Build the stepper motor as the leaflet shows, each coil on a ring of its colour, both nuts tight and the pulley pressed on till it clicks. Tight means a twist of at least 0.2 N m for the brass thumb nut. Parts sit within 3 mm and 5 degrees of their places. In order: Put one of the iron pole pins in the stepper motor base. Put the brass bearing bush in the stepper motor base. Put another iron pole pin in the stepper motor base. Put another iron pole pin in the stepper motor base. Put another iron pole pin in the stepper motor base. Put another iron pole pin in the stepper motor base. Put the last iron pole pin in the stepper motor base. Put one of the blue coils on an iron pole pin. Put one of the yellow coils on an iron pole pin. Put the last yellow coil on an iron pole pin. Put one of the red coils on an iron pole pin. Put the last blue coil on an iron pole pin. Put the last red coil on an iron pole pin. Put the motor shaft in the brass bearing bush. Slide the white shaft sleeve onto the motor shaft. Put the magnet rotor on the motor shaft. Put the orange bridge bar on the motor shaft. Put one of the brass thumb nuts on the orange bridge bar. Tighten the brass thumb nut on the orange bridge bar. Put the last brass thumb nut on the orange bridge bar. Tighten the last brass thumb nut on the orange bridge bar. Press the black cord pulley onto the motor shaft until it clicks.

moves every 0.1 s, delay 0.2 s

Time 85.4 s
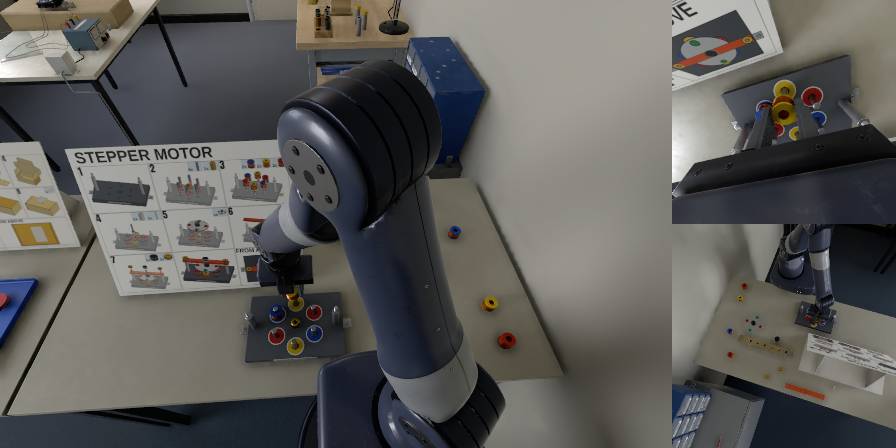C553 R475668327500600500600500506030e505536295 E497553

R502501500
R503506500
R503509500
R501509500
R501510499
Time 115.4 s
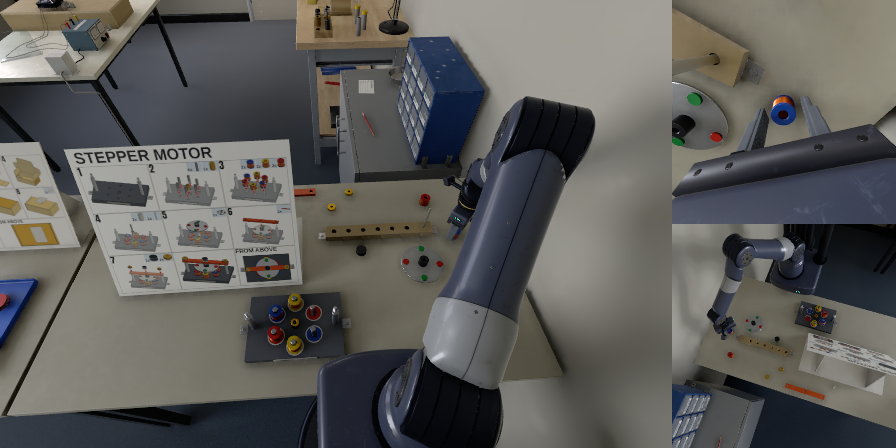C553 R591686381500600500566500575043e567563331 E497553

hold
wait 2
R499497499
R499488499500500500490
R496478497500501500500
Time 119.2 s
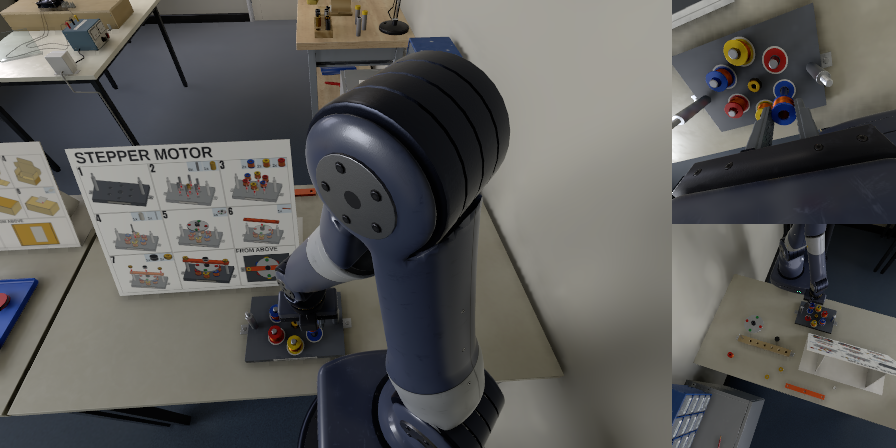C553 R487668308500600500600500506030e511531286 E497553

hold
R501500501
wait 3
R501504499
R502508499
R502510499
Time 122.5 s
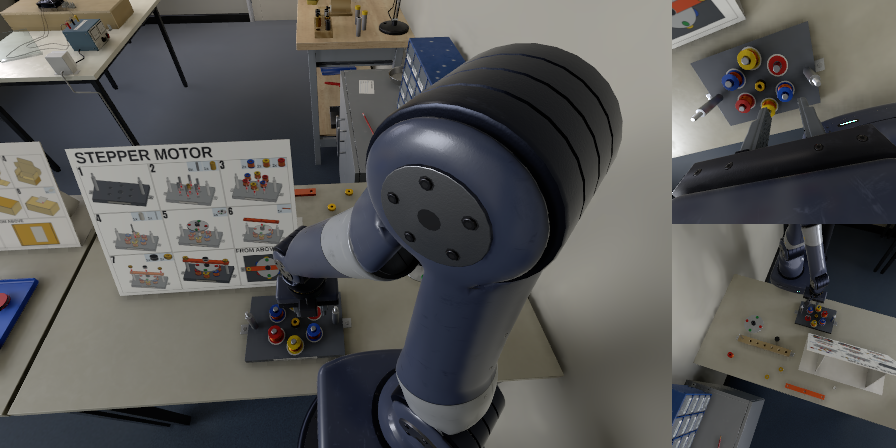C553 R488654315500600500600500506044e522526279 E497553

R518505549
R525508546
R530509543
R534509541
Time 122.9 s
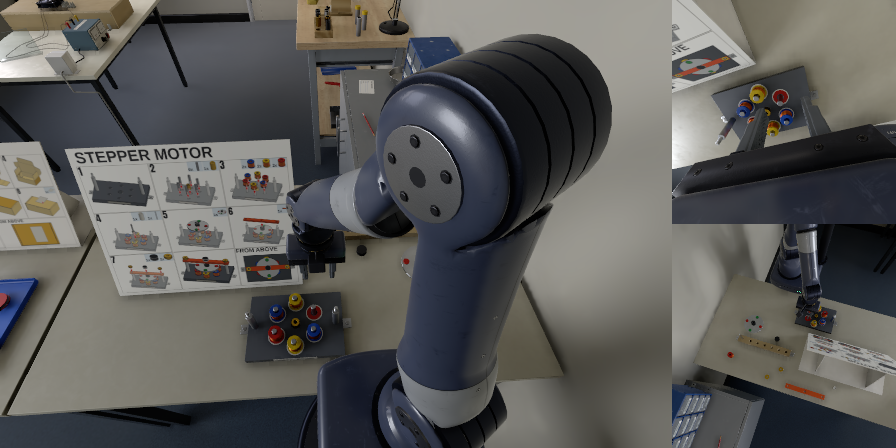C553 R494653335500600499600500506047e522529290 E497553

R537509539
R538509538501500500500
R538508537
R538508537
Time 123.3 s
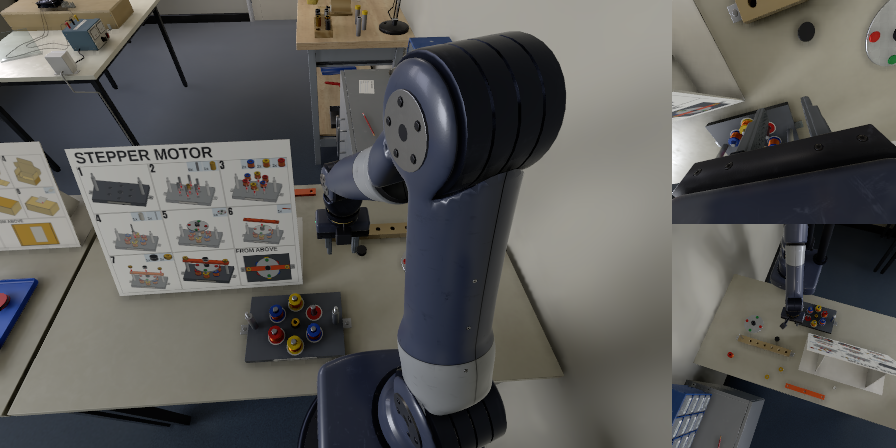C553 R509656353500600499600500506047e526533302 E497553

R539509537
R539509537
R538508537
R538508536
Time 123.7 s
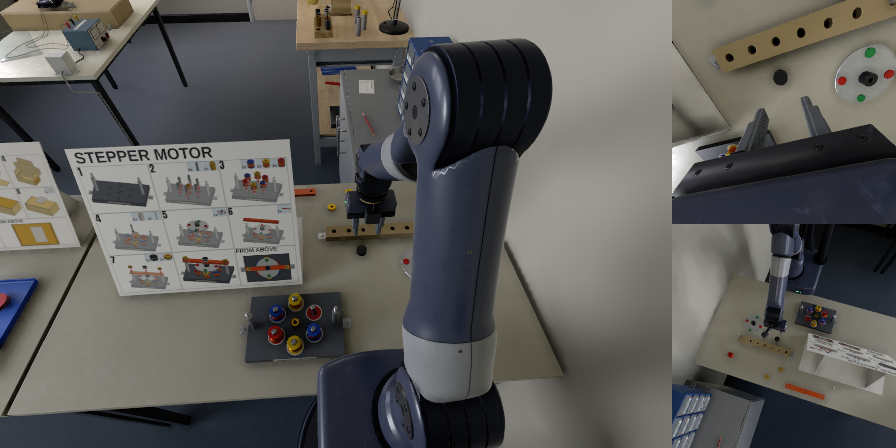C553 R526660368500600499600500506047e532539314 E497553

R539508537
R538508537
R537508536
R538508537
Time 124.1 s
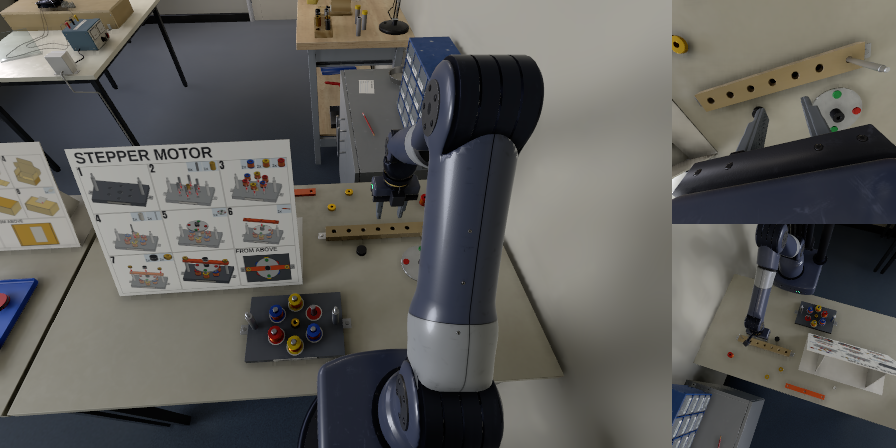C553 R543664384500600499600500506047e540548324 E497553

R538508536
R538508536
R537508535
R535510533
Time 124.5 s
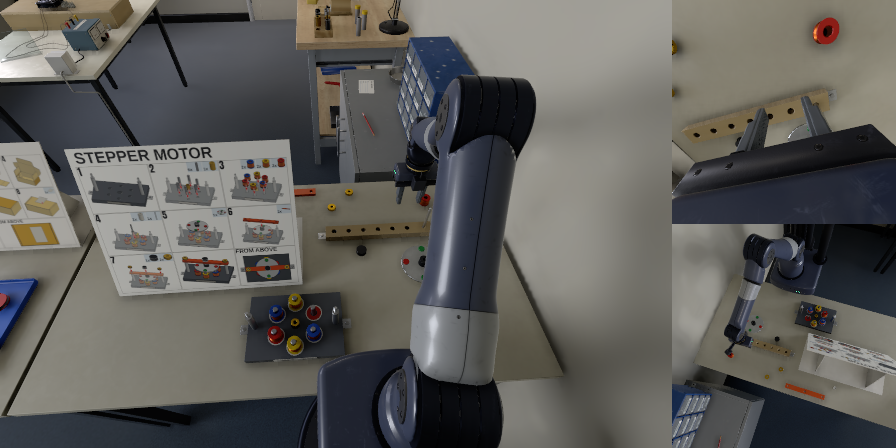C553 R559668400500600499600500506047e549560334 E497553

R528512526
R519514518
R510512509
R503508503
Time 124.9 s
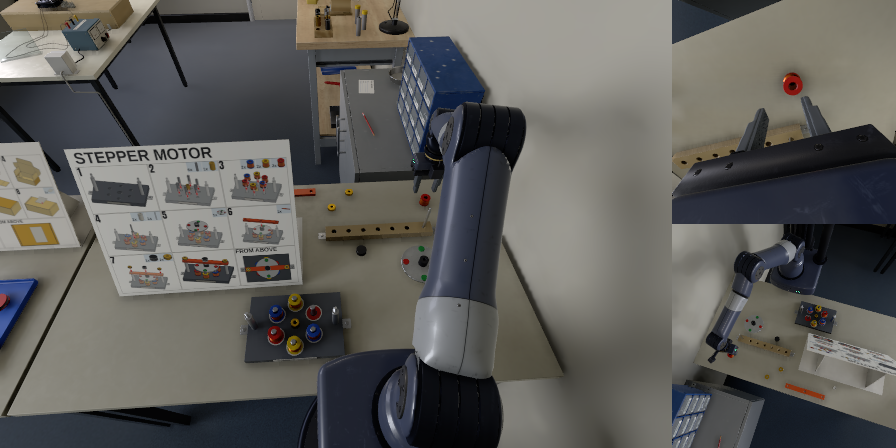C553 R573673413500600499600500506047e555574342 E497553

R500503500
hold
hold
hold
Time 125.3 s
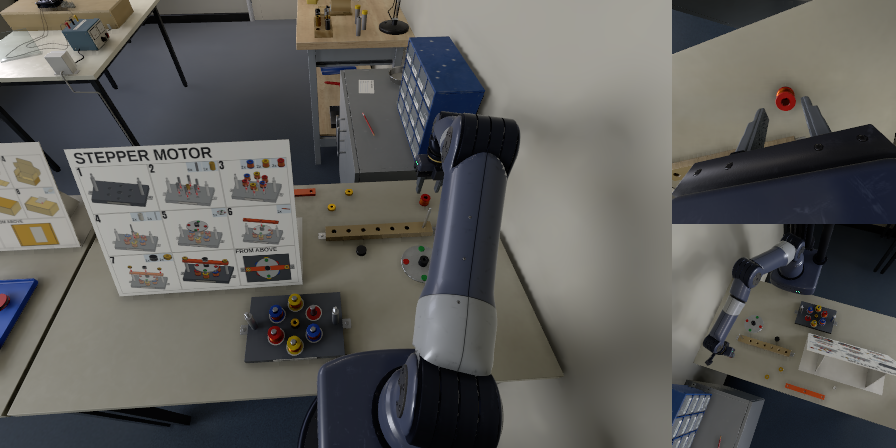C553 R575676415500600500600500506047e556576343 E497553

hold
hold
R499499499
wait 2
R500499498
hold
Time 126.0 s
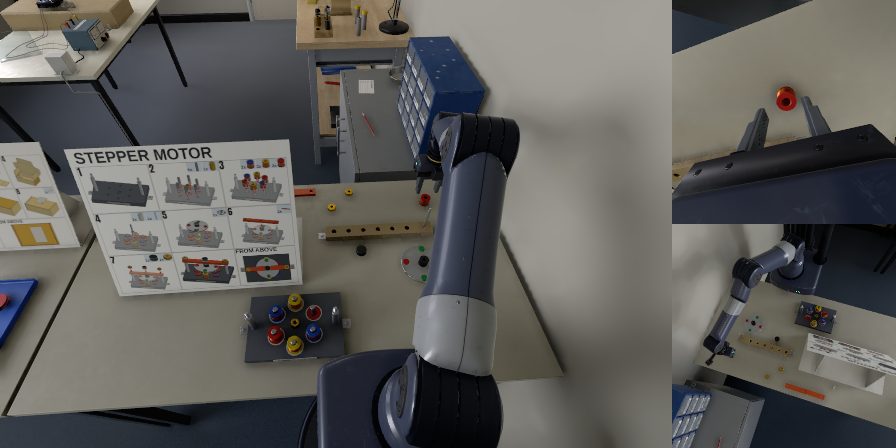C553 R574676415500600500600500506047e555576343 E497553

R501500499
R502508498
R503516497
R502520498
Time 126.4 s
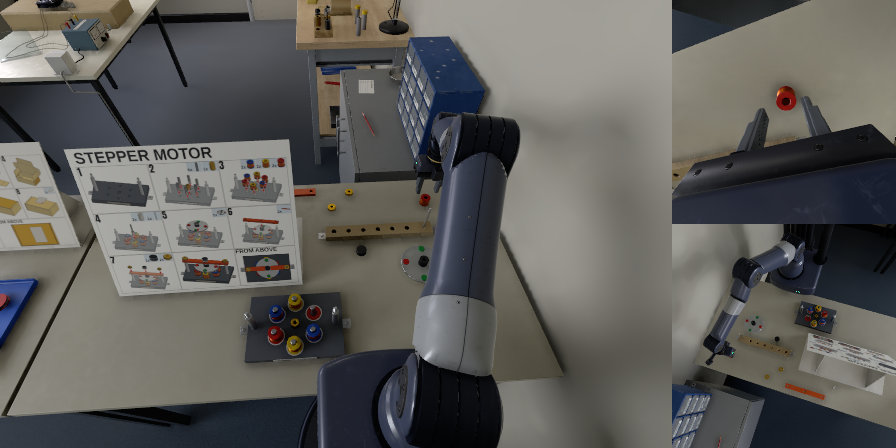C553 R575677414500600500600500506047e556576343 E497553

R501518499
R500513499
R500506499
R500502499
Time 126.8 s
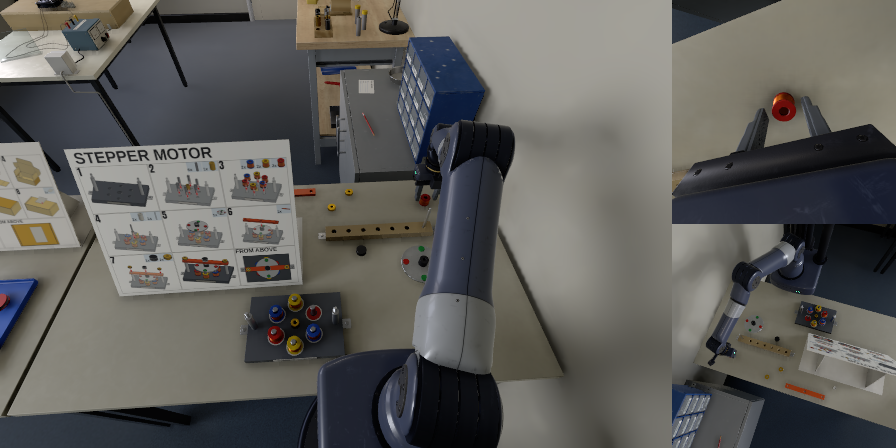C553 R575685414500600500600500506047e557581345 E497553

hold
R500499499500500500477
hold
hold
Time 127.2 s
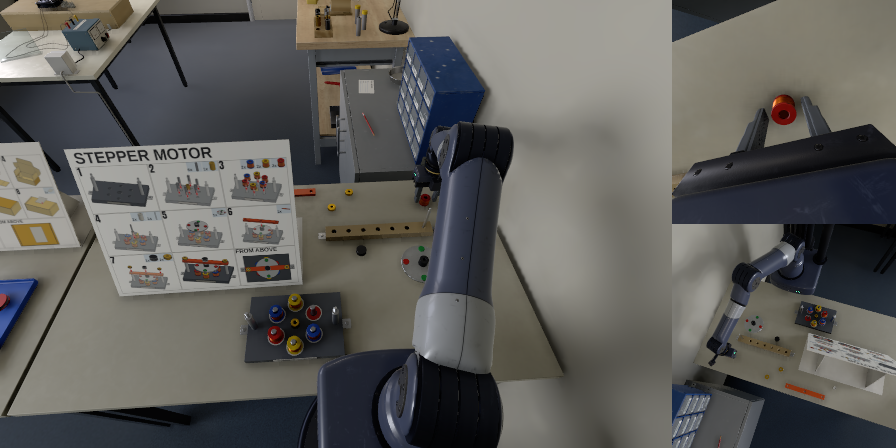C553 R575686414500600500600500506046e557581345 E497553

hold
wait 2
R500498499
R499489498500500500490
R497478496
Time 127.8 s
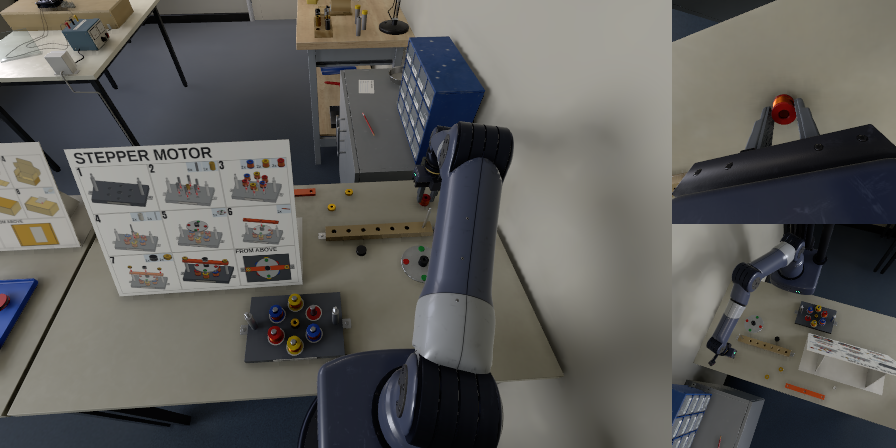C553 R575686414500600500600500506030e557581345 E497553

R488472486
R478472475
R469479466
R465489461
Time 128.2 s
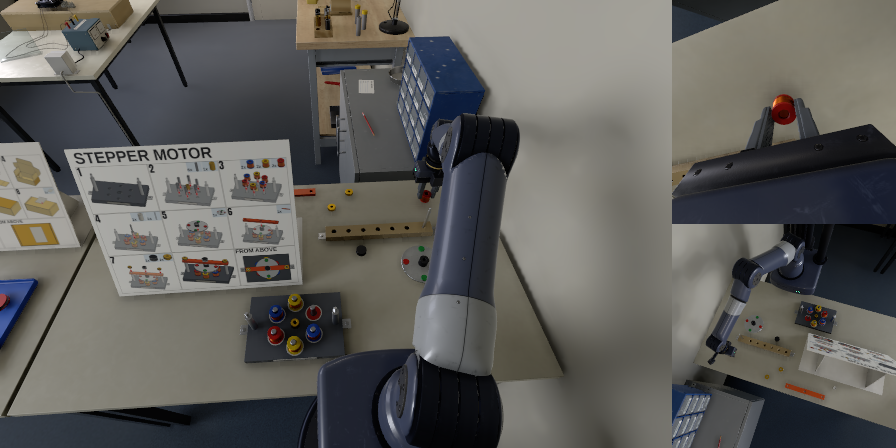C553 R571677410500600500600500506030e553569339 E497553

R464494460
R464494460
R464494459
R464494459
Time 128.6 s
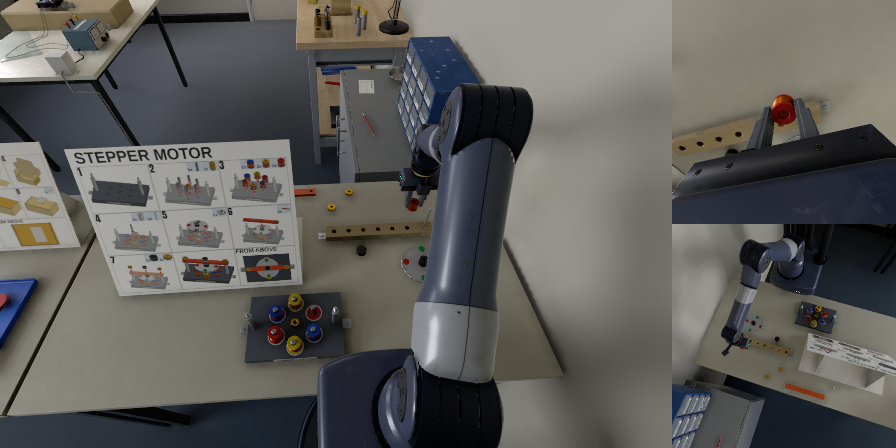C553 R556672394501600500600499506030e545555331 E497553

R464494460
R464494460
R465494460
R464494459
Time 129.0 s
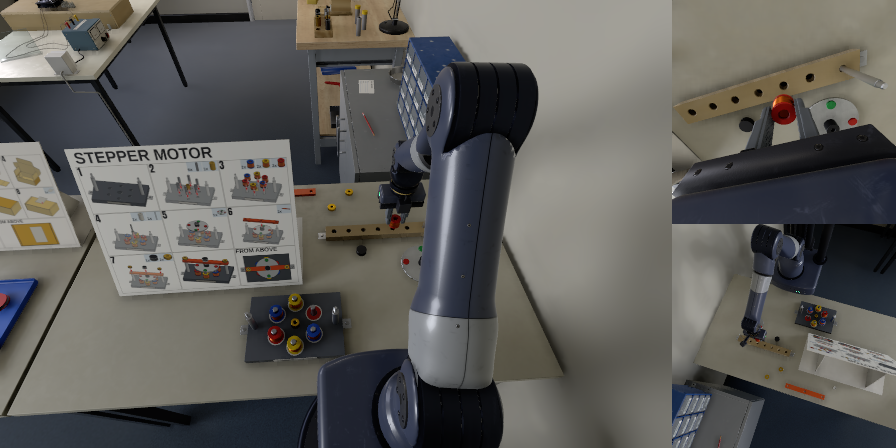C553 R540670377501600500600499506030e537545321 E497553

R465494460
R465495460
R464495460
R465494460
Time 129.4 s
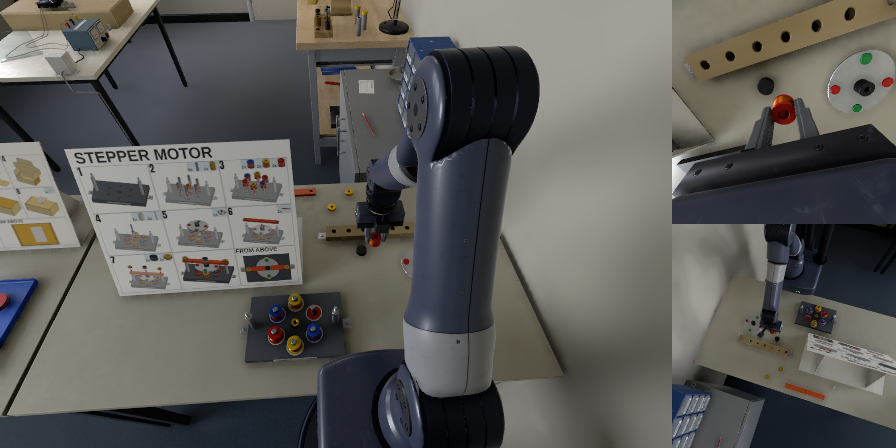C553 R524668360501600500600499506030e529538311 E497553

R465494461
R465494461
R464495461
R465495461
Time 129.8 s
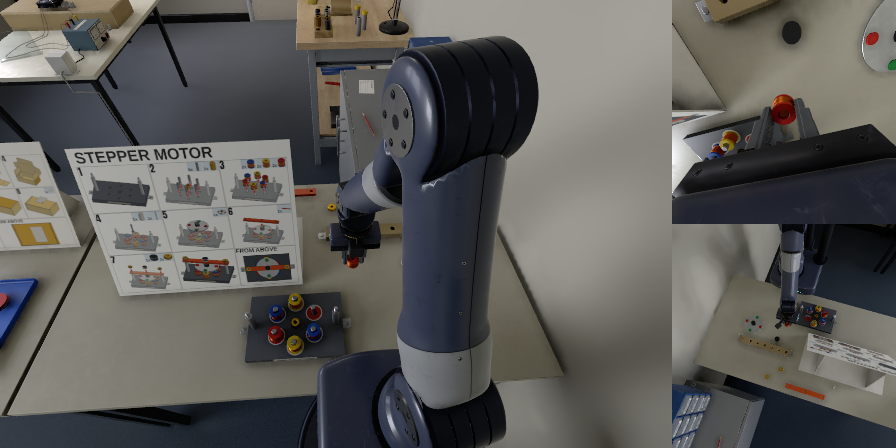C553 R508665343501600500600499506030e521533301 E497553

R466497463
R470500467
R477504475
R485508484
